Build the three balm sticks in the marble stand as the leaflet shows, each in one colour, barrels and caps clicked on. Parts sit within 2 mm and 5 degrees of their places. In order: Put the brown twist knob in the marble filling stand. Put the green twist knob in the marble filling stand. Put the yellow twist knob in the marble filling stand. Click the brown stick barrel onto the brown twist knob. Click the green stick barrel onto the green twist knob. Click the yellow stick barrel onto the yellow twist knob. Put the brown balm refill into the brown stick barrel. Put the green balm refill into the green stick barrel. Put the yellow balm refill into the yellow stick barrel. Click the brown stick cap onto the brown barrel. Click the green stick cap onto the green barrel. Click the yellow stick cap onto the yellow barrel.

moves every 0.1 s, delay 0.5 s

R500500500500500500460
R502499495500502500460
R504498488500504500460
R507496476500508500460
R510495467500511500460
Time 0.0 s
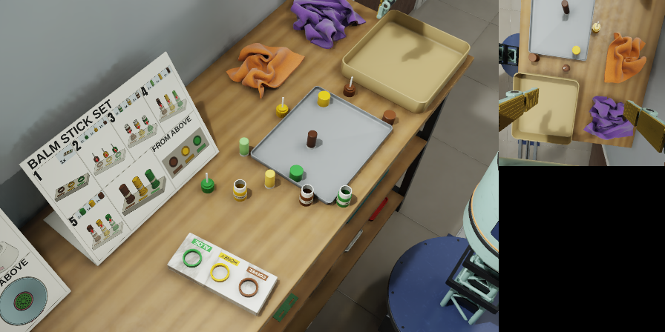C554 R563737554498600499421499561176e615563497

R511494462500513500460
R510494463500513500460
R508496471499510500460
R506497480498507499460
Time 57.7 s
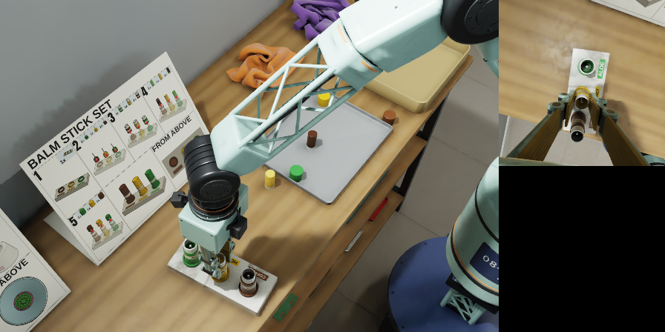C554 R483777389499600502548499588042e571616409

R500489500
R501476501500500500493
R504463506
R507461513
R516466527
R524477539
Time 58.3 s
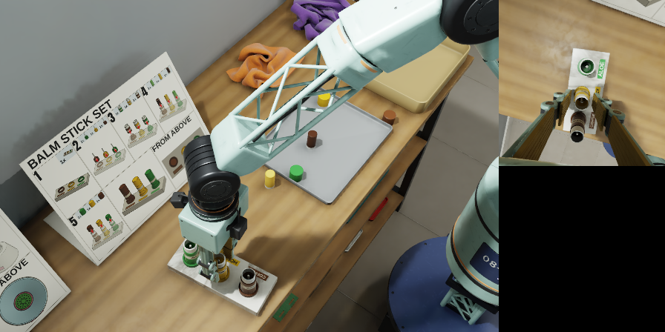C554 R483777389499600502548499588050e572615410

R529490549
R531498551
R531503551
R531504551
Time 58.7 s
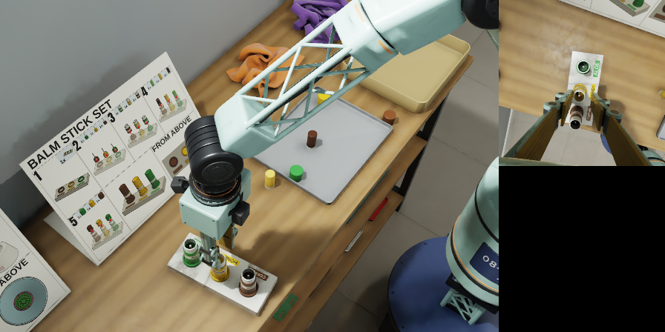C554 R485763393498600502548499588043e582607414

R531504551
R530505550
R531506550
R530506550
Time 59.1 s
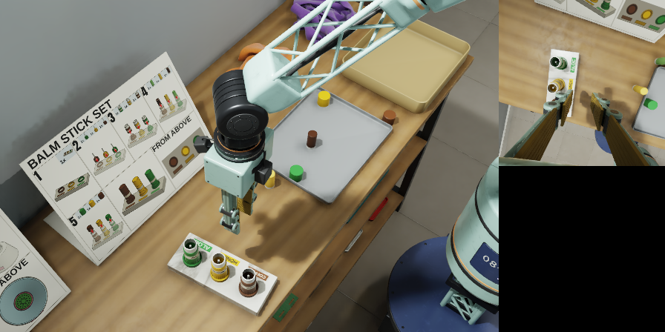C554 R497759412498600500548501588043e592600425

R531505551
R531506551
R531506551
R530506550
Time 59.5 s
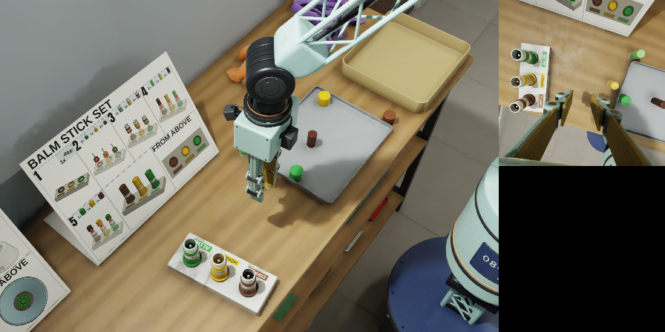C554 R509761432498600500548501588043e599596435

R529508550
R528512549
R527518545
R524522539
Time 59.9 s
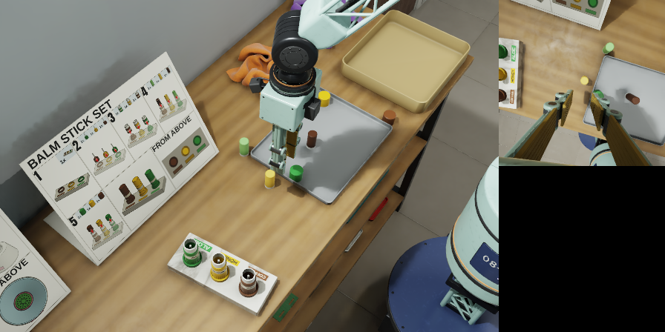C554 R522763453498600500548501588043e606593444

R516523526
R508521514
R503513504
hold
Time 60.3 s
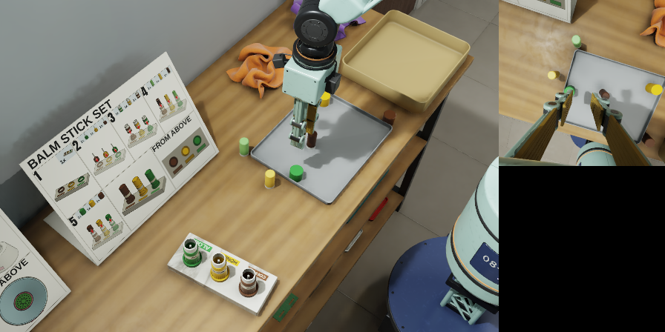C554 R533767473498600499548501588043e609592454

hold
hold
R500506501
R500510501
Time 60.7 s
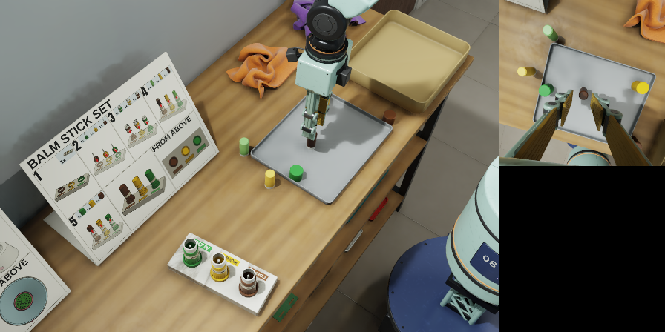C554 R539775482499600500548501588043e605595459

R499512501
R499508500
R500505500
R500503500
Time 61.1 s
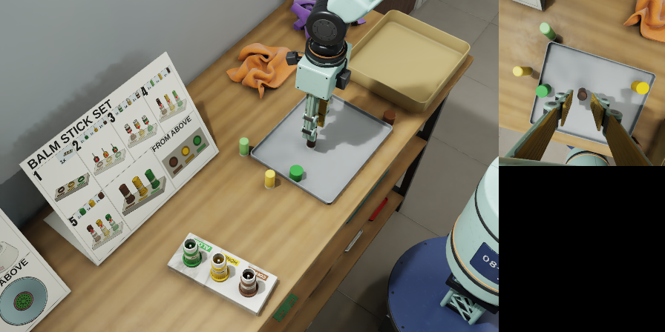C554 R539776482499600502548499588043e605595458

hold
R500501500
R501500500500500500460
R500500500500500500460
